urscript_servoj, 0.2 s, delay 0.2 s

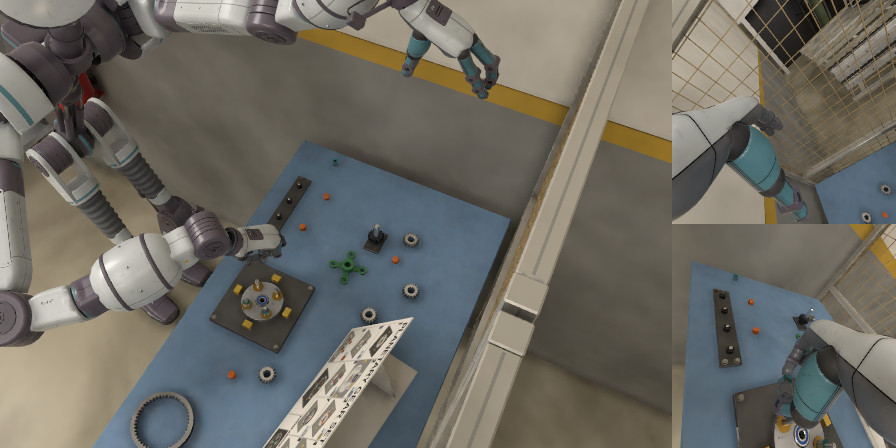R joints 80 46 -66 113 67 -61 5, 653 -49 83, 0 2 -100, 54 84 1, 4, tips 24 39 133, 27 72 136, 9 55 79. L joints 127 8 -35 42 22 -100 15, 952 188 668, 7 17 -98, -98 -15 -10, 119, tips 21 14 152, 30 -130 154, 6 -130 154. Torso joints 484. Camera 1253 -597 1458, -31 45 -84, 83 56 -1
servoj([1.4035, 0.7981, -1.1534, 1.9799, 1.1710, -1.0566, 0.0881]) # right
rq_move(247) # right
set_thumb([0.024, 0.039, 0.133]) # right
set_index([0.027, 0.072, 0.136]) # right
set_middle([0.009, 0.055, 0.079]) # right
servoj([2.2100, 0.1404, -0.6094, 0.7341, 0.3786, -1.7494, 0.2643]) # left
rq_move(0) # left
set_thumb([0.021, 0.014, 0.152]) # left
set_index([0.030, -0.130, 0.154]) # left
set_middle([0.006, -0.130, 0.154]) # left
set_torso([0.484])

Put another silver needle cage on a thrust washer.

servoj([1.3877, 0.8760, -1.1320, 1.9669, 1.1844, -1.0306, 0.0815]) # right
rq_move(255) # right
set_thumb([0.025, 0.044, 0.132]) # right
set_index([0.028, 0.066, 0.133]) # right
servoj([2.2105, 0.1401, -0.6098, 0.7323, 0.3784, -1.7490, 0.2636]) # left
